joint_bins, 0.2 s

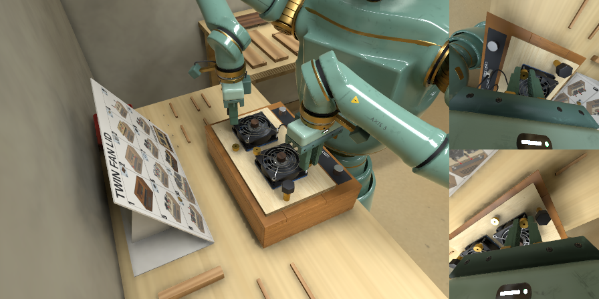R joints 142 29 -124 113 144 -81 128, 439 -130 163, 0 0 -100, -62 -78 0, 17. L joints 96 29 -69 112 148 -140 -144, 433 102 164, 0 0 -100, 98 -19 0, 17. Torso joints 269. Base. Camera 844 323 660, -44 -55 -71, -73 68 -6

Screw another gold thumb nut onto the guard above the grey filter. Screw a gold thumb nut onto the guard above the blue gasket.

129 128 127 128 128 128 129 73 128 129 128 129 129 128 128 73 128 128 128 128
